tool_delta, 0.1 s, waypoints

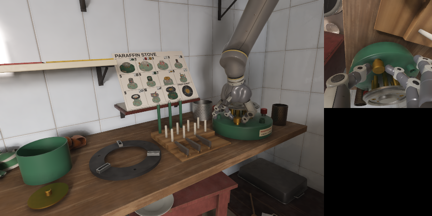R 313 257 741, 21 92 32, -67 -10 73, 31, tips 0 -27 175, 30 94 176, 0 27 178, -30 94 176. Base. Camera 355, -2 25 97, 100 6 0

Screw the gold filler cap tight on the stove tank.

R500500500500500499505t500497500i500500500m500502500r500500500 B500500500
